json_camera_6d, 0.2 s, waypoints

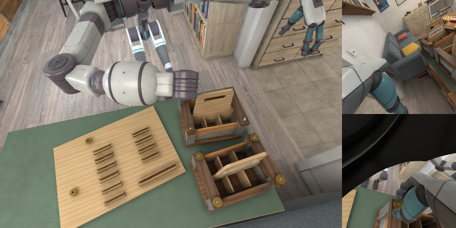R 56 -83 750, 9 48 87, 12 -87 47, 23, tips 21 33 154, 34 76 155, 9 76 155. L 513 -303 685, 8 50 86, -34 -80 49, 119, tips 21 14 152, 30 -130 154, 6 -130 154. Camera 1523, -7 -50 -86
{"right": {"position": [0.056, -0.083, 0.750], "rotation": [-0.988, -0.067, 0.137, 0.124, -0.874, 0.470], "gripper": 0.023, "thumb": [0.021, 0.033, 0.154], "index": [0.034, 0.076, 0.155], "middle": [0.009, 0.076, 0.155]}, "left": {"position": [0.513, -0.303, 0.685], "rotation": [-0.937, 0.334, -0.106, -0.341, -0.800, 0.494], "gripper": 0.119, "thumb": [0.021, 0.014, 0.152], "index": [0.030, -0.130, 0.154], "middle": [0.006, -0.130, 0.154]}}

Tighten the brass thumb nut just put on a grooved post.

{"right": {"position": [0.053, -0.083, 0.750], "rotation": [-0.920, -0.301, 0.252, 0.385, -0.817, 0.429], "gripper": 0.004, "thumb": [0.024, 0.068, 0.142], "index": [0.031, 0.062, 0.149], "middle": [0.008, 0.063, 0.148]}, "left": {"position": [0.512, -0.304, 0.684], "rotation": [-0.937, 0.334, -0.105, -0.341, -0.800, 0.495], "gripper": 0.119, "thumb": [0.021, 0.014, 0.152], "index": [0.030, -0.130, 0.154], "middle": [0.006, -0.130, 0.154]}}
